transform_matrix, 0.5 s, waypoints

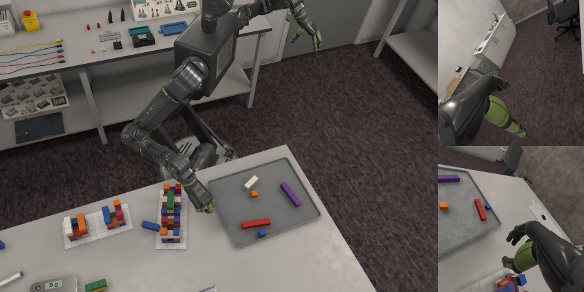R 274 -546 185, -1 1 -100, 96 -27 -2, 34, tips 15 22 124, 24 71 125, 6 71 125, -10 40 66, -21 39 60. L 367 344 367, 0 0 -100, -100 0 0, 96, tips 15 12 123, 21 -106 124, 4 -106 125, -13 -107 122, -28 -104 102. Base. Camera 542 -1142 1469, -21 55 -81, 90 42 6
right matrix: 0.270 0.963 -0.014 0.274 0.963 -0.270 0.014 -0.546 0.010 -0.017 -1.000 0.185; gripper: 0.034; thumb: 0.015 0.022 0.124; index: 0.024 0.071 0.125; middle: 0.006 0.071 0.125; ring: -0.010 0.040 0.066; little: -0.021 0.039 0.060
left matrix: 0.000 -1.000 0.000 0.367 -1.000 0.000 0.000 0.344 0.000 0.000 -1.000 0.367; gripper: 0.096; thumb: 0.015 0.012 0.123; index: 0.021 -0.106 0.124; middle: 0.004 -0.106 0.125; ring: -0.013 -0.107 0.122; little: -0.028 -0.104 0.102
base: 0.000 0.000 0.000

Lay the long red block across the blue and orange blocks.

right matrix: 0.788 0.615 -0.002 0.435 0.615 -0.788 0.003 -0.470 0.001 -0.003 -1.000 0.085; little: -0.021 0.039 0.059
left matrix: 0.000 -1.000 -0.001 0.368 -1.000 0.000 -0.001 0.344 0.001 0.001 -1.000 0.366
